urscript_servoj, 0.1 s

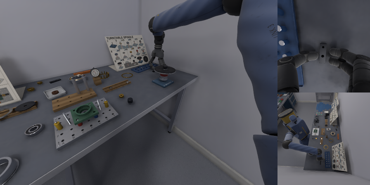R joints 130 14 -139 70 -70 48 -83, 939 -204 12, 0 0 -100, -77 -64 0, 30, tips 0 -27 159, 15 26 160, -15 25 160. Torso joints 281. Base. Head -3 34. Camera 144 -8 316, 82 -4 -56, -5 -100 0
servoj([2.2611, 0.2524, -2.4285, 1.2139, -1.2151, 0.8349, -1.4419])
rq_move(205)
set_thumb([0.000, -0.027, 0.159])
set_index([0.015, 0.026, 0.160])
set_middle([-0.015, 0.025, 0.160])
set_torso([0.281])
set_base([0.000, 0.000, 0.0000])
set_head([-0.0527, 0.5943])

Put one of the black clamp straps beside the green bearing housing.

servoj([2.2538, 0.2576, -2.4148, 1.2136, -1.2266, 0.8237, -1.4461])
set_base([0.000, 0.000, -0.0002])
